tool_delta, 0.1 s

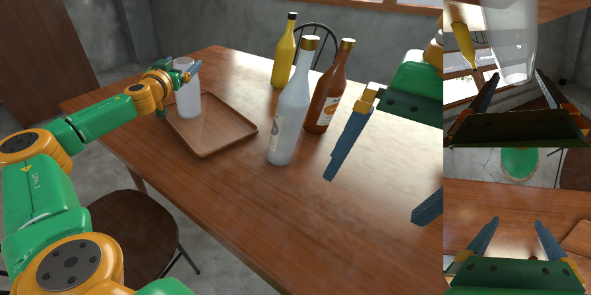R 171 192 135, 0 100 0, -78 0 63, 80. L -110 227 602, 26 3 96, -97 -1 26, 80. Camera 403, 0 68 73, 100 0 0

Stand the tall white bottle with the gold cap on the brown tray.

R500500500 L498500495500500500501
